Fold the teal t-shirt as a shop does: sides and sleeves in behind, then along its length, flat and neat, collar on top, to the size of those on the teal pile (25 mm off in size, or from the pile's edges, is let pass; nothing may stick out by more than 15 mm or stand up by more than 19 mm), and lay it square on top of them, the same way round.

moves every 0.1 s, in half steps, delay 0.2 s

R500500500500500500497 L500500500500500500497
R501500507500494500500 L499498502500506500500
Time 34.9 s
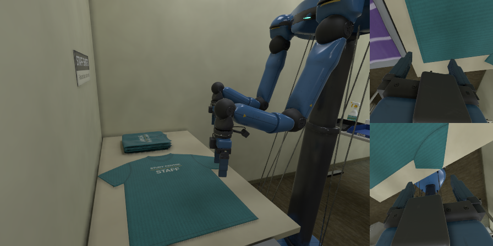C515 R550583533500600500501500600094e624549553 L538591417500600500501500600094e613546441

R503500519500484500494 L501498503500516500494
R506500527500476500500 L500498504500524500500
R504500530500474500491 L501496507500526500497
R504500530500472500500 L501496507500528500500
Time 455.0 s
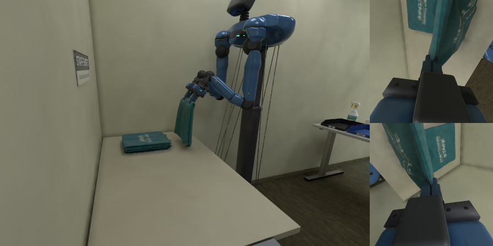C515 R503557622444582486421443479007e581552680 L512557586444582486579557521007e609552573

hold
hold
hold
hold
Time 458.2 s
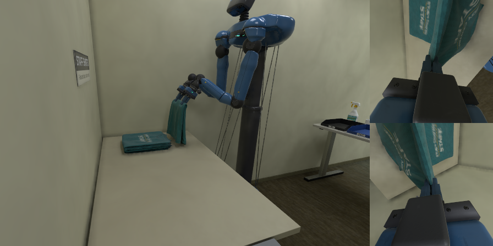C515 R485564639445581480424441473007e583551680 L498563603445581480576559527007e594550581

L496502498
hold
R500498500
hold
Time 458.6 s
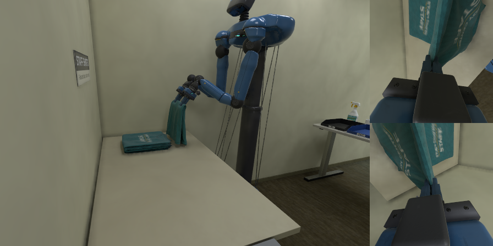C515 R484565639445581480424441473007e583552680 L497565603445581480576559527007e594550581

hold
hold
hold
hold
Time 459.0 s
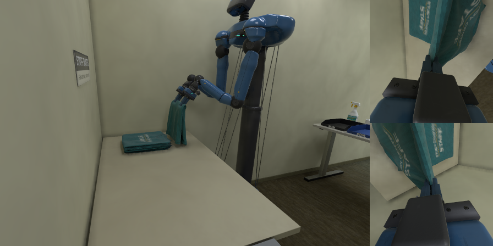C515 R484565639445581480424441473007e583552680 L497565603445581480576559527007e594550581

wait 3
B501500500
B506501500
B514503500
B521504500
B527504501
B531505501
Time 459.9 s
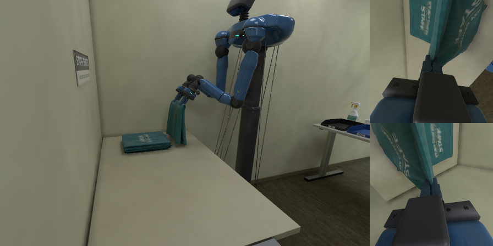C515 R482564638444581480424441473007e580552679 L495564602444581480576559527007e591550580

L496502498 B533505500
B533505500
B531505501
B526504501
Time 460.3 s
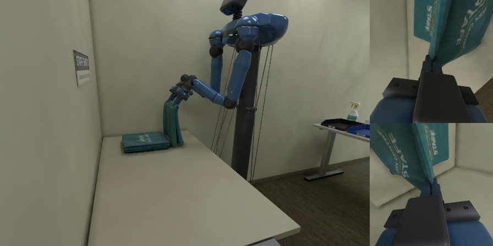C515 R469565632445581480424441472007e568552673 L482565596445581480576559527007e579550574

B520503500
B513502500
B506501500
hold
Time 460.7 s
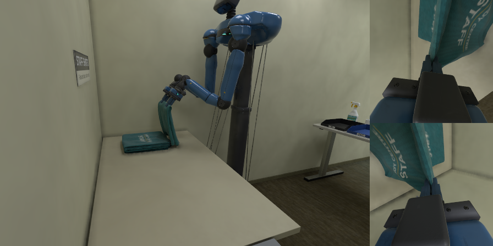C515 R457565627445581480424441472007e556552668 L471565591445581480576558527007e568550569

hold
hold
hold
hold
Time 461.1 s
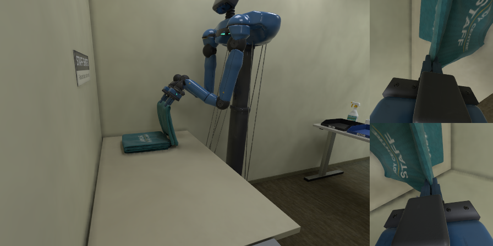C515 R457565626445581480424441472007e555552668 L470565591445581480576559527007e567550569

hold
hold
hold
hold
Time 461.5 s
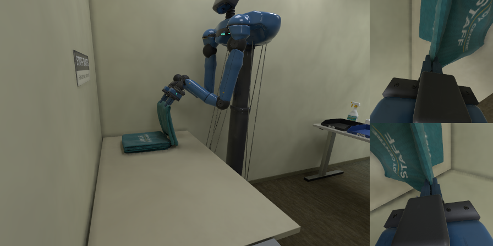C515 R456565626445581480424441472007e555552668 L469565591445581480576559527007e567550569

hold
hold
R493500497 L493500497
R487500494 L486500496
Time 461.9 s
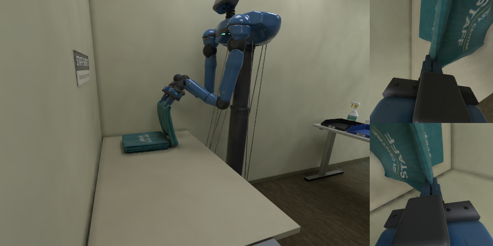C515 R457565626445581480424441472007e555552668 L470565591445581480576559527007e567550569

R483500493500500500500 L483500495
R481502494 L481502494500500500500
R477504492500500500500 L479502493
R475506491 L475502491
